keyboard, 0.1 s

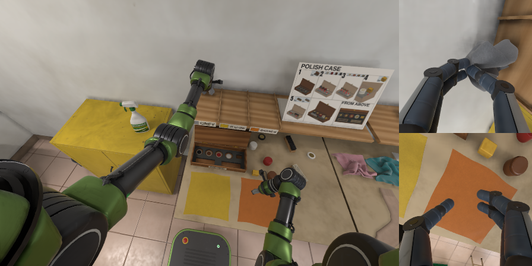R 328 869 269, 3 97 25, 93 -13 35, 37, tips 0 -28 145, 12 27 146, -12 27 147. L 48 544 792, 14 42 90, -6 91 -41, 0, tips 0 10 146, 12 -2 147, -12 -3 147. Base. Camera 1811, 0 80 59, 100 0 0

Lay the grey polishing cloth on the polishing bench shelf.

L> a1 f7 s5 k1
